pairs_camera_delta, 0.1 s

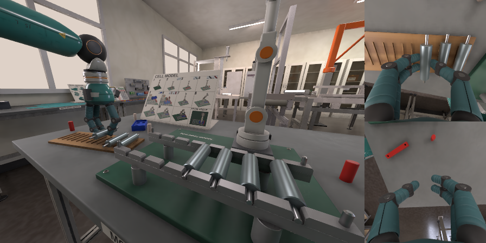R 395 -60 111, 0 97 26, 48 -23 85, 24, tips 0 -21 145, 12 20 146, -12 19 146. L -248 31 393, 0 97 26, 97 6 -24, 16, tips 0 17 144, 12 -16 146, -12 -16 145. Base. Head -2 15. Camera 163, 0 -97 -26

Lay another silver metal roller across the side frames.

R: position x=+0 y=+0 z=+0 grip=+1 thumb thumb_x=+0 thumb_y=+0 thumb_z=+0 index index_x=+0 index_y=+0 index_z=+0 middle middle_x=+0 middle_y=+1 middle_z=+0 | L: position x=+15 y=-29 z=-18 rotation rx=-0.5 ry=+1.8 rz=-1.1 grip=-15 thumb thumb_x=+0 thumb_y=-22 thumb_z=-10 index index_x=+0 index_y=+18 index_z=-7 middle middle_x=+0 middle_y=+18 middle_z=-7 | base forward=+0 left=+0 turn_left=+0.0
